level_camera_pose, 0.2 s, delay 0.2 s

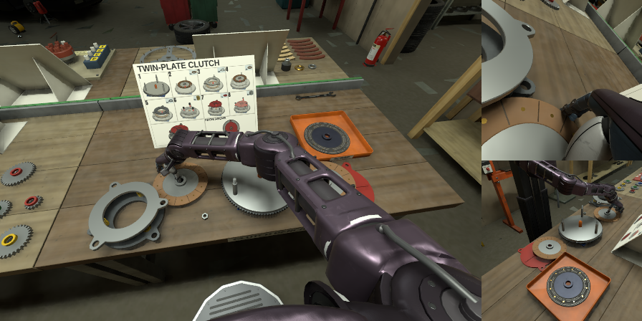R -248 568 379, -1 99 -12, -86 6 51, 75, tips 13 -3 105, 20 85 106, 5 84 106, -8 34 49, -18 33 44. Base. Head -13 52. Camera 1434, 0 79 62, 100 0 0
R438642345499599488414506551075t500500500i500500500m500500500r500500500l500500500 B500500500 E500500

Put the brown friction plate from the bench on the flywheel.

R439640345500599488414506551061t500525501i499488503m500487500r500501499l500501499
